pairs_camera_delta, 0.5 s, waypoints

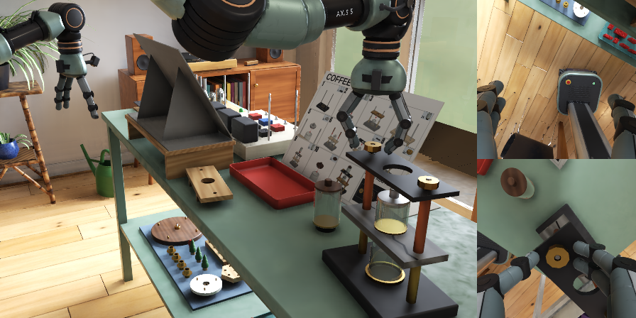R 236 -31 856, 1 94 35, 94 11 -32, 42, tips 0 -31 145, 12 29 147, -12 29 146. L -428 -134 1291, 0 93 36, 77 22 -59, 126, tips 0 75 145, 12 -74 147, -12 -74 147. Base. Camera 525, 0 -93 -36

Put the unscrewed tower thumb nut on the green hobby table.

R: position x=+0 y=+1 z=+0 rotation rx=+0.2 ry=+58.7 rz=+22.6 grip=-1 thumb thumb_x=+0 thumb_y=-1 thumb_z=+0 index index_x=+0 index_y=+0 index_z=+0 middle middle_x=+0 middle_y=+0 middle_z=+0 | L: position x=+0 y=-1 z=+0 rotation rx=+0.0 ry=+0.0 rz=-0.1 | base forward=-1 left=+0 turn_left=+0.0
